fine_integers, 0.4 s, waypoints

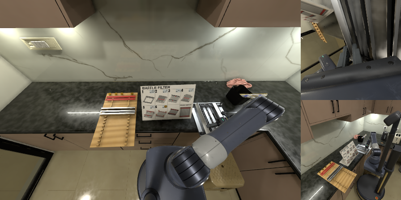R 340 -300 45, -3 81 -59, 2 -59 -81, 11. Base. Head 0 52. Camera 16 151 787, 62 0 -78, 0 -100 0
33963,-30014,4549,-22013,-420,219,1108,0,0,0,-2,8993

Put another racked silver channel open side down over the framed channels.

33950,-30032,4484,-22002,-417,221,2507,15,2,0,-7,8981
